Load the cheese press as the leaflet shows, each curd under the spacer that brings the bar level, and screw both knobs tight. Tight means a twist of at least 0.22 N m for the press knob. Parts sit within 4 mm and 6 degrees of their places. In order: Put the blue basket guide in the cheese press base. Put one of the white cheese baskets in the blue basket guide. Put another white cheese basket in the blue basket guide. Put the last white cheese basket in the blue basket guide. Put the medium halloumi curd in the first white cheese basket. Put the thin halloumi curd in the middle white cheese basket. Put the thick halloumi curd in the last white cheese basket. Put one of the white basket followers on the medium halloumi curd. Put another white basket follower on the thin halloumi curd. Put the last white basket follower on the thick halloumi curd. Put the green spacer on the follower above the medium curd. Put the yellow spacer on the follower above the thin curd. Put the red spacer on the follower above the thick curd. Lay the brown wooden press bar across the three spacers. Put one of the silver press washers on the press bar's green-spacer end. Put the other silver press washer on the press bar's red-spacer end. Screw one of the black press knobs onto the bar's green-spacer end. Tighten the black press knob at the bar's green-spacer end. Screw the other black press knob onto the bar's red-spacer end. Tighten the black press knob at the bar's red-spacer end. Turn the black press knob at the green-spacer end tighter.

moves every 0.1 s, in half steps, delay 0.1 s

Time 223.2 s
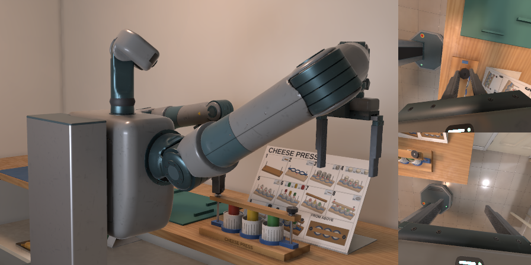C508 R589565578500600500570500429128e556508499 L518610707500600500553500585031e451559757

L496498499498646498500
L496498499498646498500e500500500
Re501498504 L496498499498646498500e496478501
L496498499498646498500
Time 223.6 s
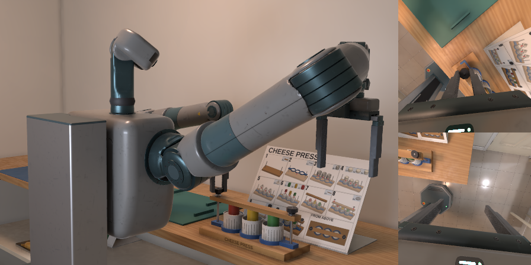C508 R589565578500600500570500429128e556508499 L517610707500600500598500519031e451560757

L496498499500646500500
L498498502500646500500
L498498502500646500500e502508500
L498498502500646498500
